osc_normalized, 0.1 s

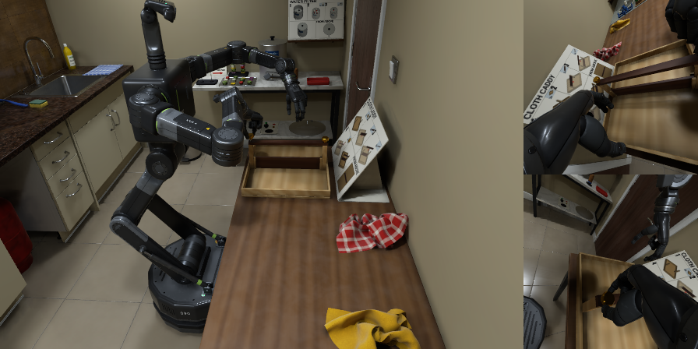R 321 49 174, 0 1 -100, 54 84 1, 13, tips 14 28 124, 15 67 125, 6 45 63, -10 43 56, -22 42 51. L 499 215 189, 0 0 -100, -54 84 0, 69, tips 15 -5 125, 24 -89 125, 6 -89 125, -10 -41 66, -22 -39 60. Base. Camera 540 -1289 833, -11 84 -54, 99 11 -4

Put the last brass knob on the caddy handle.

[0.000, 0.000, 0.000, 0.000, 0.000, 0.000, 1.00, 0.000, 0.000, 0.000, 0.000, 0.000, 0.000, 0.000, 0.000, 0.000, 0.000, 0.000, 0.000, 0.000, 0.000, 0.000, 0.000, 0.000, 0.000, 0.000, 0.000, 0.000, -0.44, 0.000, 0.000, 0.000, 0.000, 0.000, 0.000, 0.000, 0.000, 0.000, 0.000, 0.000, 0.000, 0.000, 0.000, 0.000, 0.000, 0.000, 0.000]
